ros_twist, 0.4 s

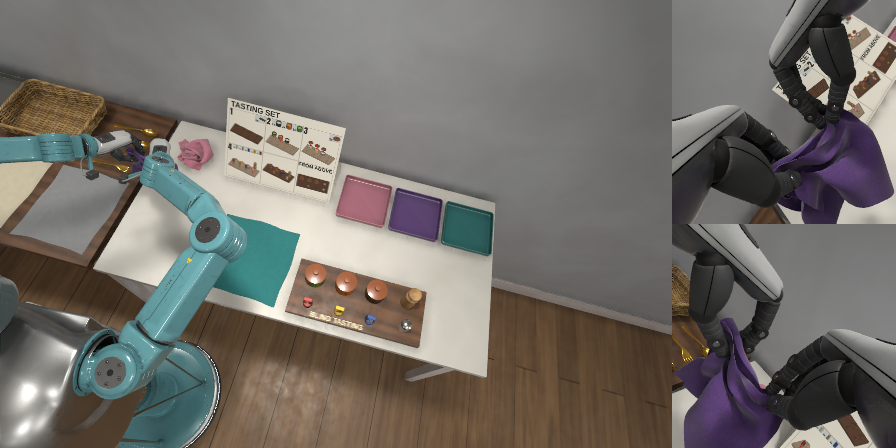R 617 -39 1103, 19 23 -95, 93 28 25, 0, tips 16 43 123, 24 54 125, 4 52 124. L 617 43 1101, 20 -12 -97, -87 43 -23, 0, tips 17 -43 122, 21 -58 125, 4 -56 124. Base. Camera 36 -581 2051, 46 0 -89, 18 -98 10

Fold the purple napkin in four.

right_twist: {linear: {x: 0.000, y: 0.000, z: 0.000}, angular: {x: 0.00, y: 0.00, z: 0.00}}
right_gripper: {position: 0.020}
right_thumb: {thumb_x: -0.006, thumb_y: -0.077, thumb_z: 0.022}
right_index: {index_x: 0.001, index_y: 0.053, index_z: 0.013}
right_middle: {middle_x: -0.001, middle_y: 0.038, middle_z: 0.008}
left_twist: {linear: {x: 0.000, y: 0.000, z: 0.000}, angular: {x: 0.00, y: 0.00, z: 0.00}}
left_gripper: {position: 0.000}
left_thumb: {thumb_x: 0.000, thumb_y: 0.000, thumb_z: 0.000}
left_index: {index_x: 0.000, index_y: 0.000, index_z: 0.000}
left_middle: {middle_x: 0.000, middle_y: 0.000, middle_z: 0.000}
cmd_vel: {linear: {x: 0.000, y: 0.000}, angular: {z: 0.000}}
